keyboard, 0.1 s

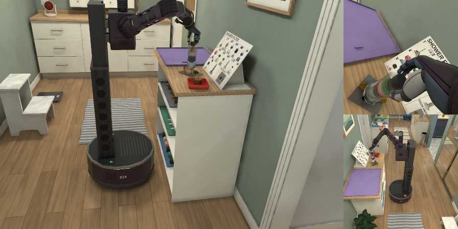R 153 395 1761, -1 100 -1, 77 2 64, 42, tips 13 12 105, 20 66 105, 5 66 105, -8 33 54, -18 32 48. Base. Camera 1463, 2 46 89, 100 -5 0

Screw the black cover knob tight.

> q10
